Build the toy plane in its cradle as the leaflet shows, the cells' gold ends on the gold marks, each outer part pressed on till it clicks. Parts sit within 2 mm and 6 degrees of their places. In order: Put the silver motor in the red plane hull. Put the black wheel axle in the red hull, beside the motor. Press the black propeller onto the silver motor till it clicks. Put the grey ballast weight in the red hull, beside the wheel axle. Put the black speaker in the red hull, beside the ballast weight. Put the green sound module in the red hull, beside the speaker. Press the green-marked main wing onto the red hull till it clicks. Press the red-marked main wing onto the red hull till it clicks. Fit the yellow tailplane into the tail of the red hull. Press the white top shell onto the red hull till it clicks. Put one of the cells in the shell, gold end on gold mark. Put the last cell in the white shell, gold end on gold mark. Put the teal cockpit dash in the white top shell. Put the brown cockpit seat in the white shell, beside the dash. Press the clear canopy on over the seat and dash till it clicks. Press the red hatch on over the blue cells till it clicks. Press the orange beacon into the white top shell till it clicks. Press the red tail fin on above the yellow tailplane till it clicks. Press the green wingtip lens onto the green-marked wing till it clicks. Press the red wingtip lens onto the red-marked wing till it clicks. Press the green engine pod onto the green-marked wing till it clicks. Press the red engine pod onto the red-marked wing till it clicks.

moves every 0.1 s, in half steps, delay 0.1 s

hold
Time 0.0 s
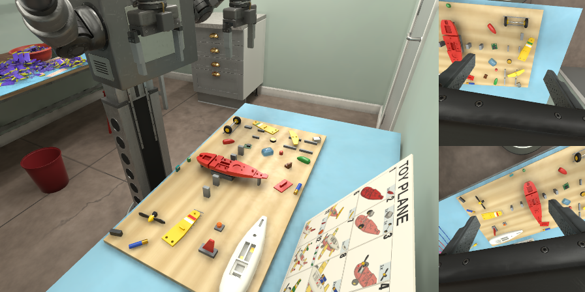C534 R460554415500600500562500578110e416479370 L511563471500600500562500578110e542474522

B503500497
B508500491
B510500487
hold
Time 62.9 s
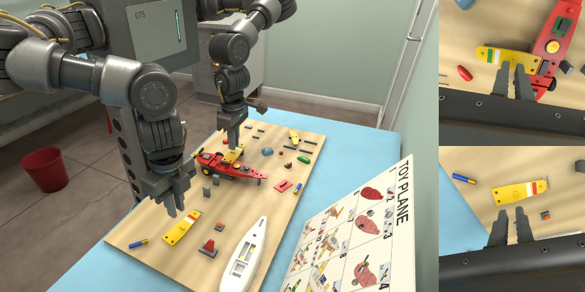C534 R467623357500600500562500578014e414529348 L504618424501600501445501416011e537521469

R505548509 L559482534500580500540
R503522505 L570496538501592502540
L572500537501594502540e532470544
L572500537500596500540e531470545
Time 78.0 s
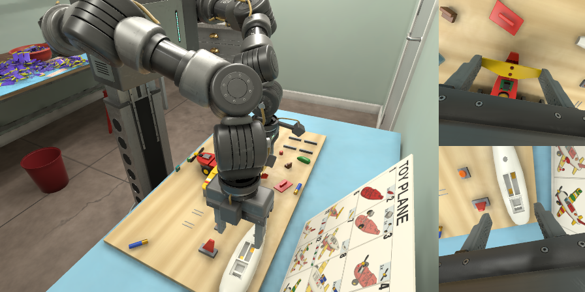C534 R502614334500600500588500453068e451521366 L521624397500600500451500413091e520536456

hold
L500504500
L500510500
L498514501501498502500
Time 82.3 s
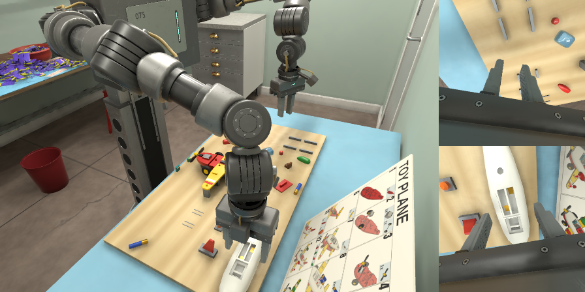C534 R505629336500600500590500456068e456535369 L548614459500600500414500449027e566519512

hold
hold
R499512503
R499522507502502499500
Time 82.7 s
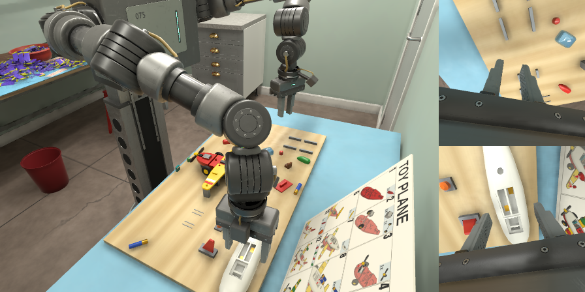C534 R505629336500600499590500456068e456535369 L548614459500600500414500449027e565519511

R499532507
R499534503
R496530502
R498518501
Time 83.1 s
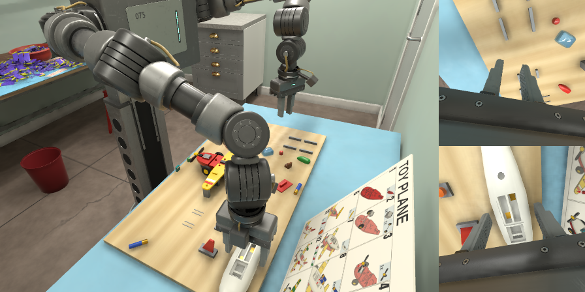C534 R505635337500600500589500455068e456540369 L548614459500600500414500449027e565519511

hold
R498502501
R498500501500500500481
hold
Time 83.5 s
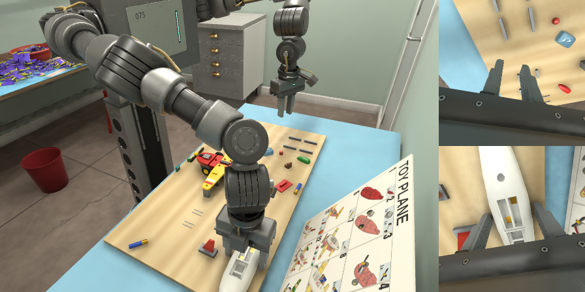C534 R505637337500600500589500455068e456540369 L548614459500600500414500449027e565519511

hold
hold
hold
hold
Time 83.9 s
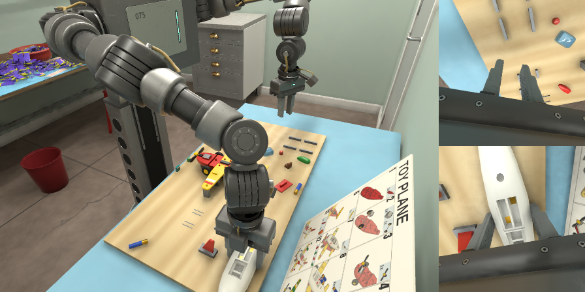C534 R505637337500600500589500455056e456540369 L548614459500600500414500449027e565519511

hold
R500498500500500500490
hold
hold
R500500500
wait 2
R499480503
R496456509500504500500
R495430532500520500500
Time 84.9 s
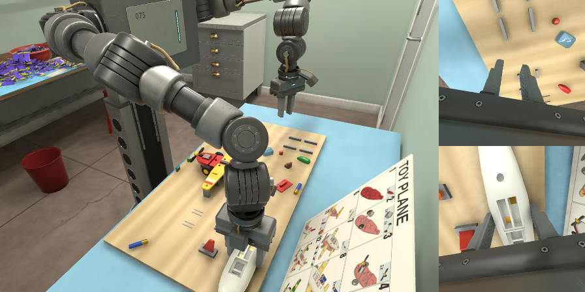C534 R505633338500600500589500454056e455537368 L548614459500600500414500449027e565519511

R492422561500538500500 L498498501
R490442592500556500500
R488474613501570502500
R486496623503576501500
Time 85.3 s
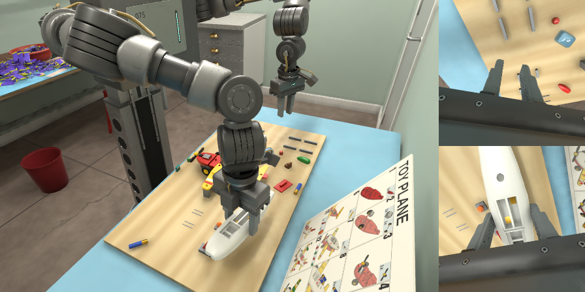C534 R503622355500600499567499425056e447527363 L548614459500600500414500449027e565519511

R483502625503580501500
R482504623500578500500
R484504624500578500500e517500511
R487502625503578501500e528498519
